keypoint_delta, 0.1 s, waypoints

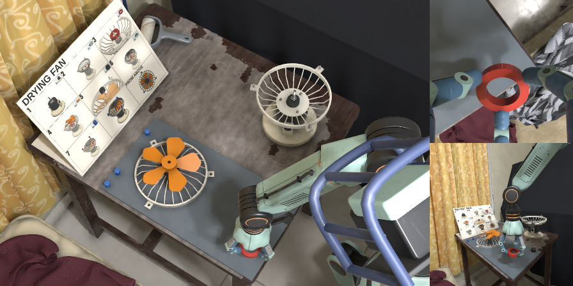R 63 1564 556, -1 100 0, -21 0 -98, 49, tips 0 -31 146, 29 16 146, -28 17 146. Base. Camera 1664, -2 88 48, 100 2 0

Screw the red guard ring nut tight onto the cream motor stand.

R519461565494501485508500512t500513496i484491494m516491494 B500500500
